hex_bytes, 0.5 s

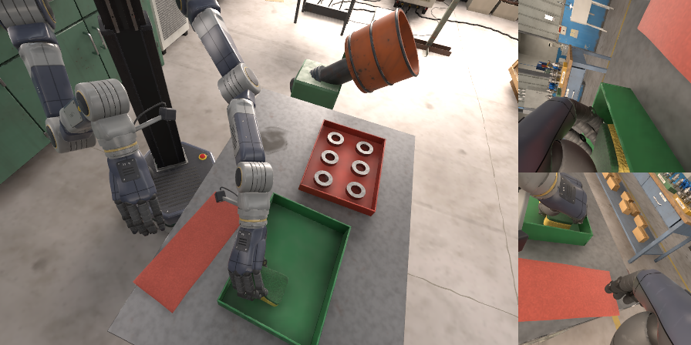R -197 537 279, 0 100 0, 40 0 -92, 96, tips 15 -12 123, 21 106 124, 4 106 125, -13 107 122, -28 104 102. L 39 624 140, 41 83 -39, 51 14 85, 46, tips 15 -13 125, 21 -74 125, 4 -73 126, -13 -68 122, -28 -69 109. Camera 1511, 6 82 57, 100 -7 0

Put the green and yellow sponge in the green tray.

80080080080080080000080080080080080080080080080080080080080080080084B810872800800800ADC800800800800800800800800800800800800800800800
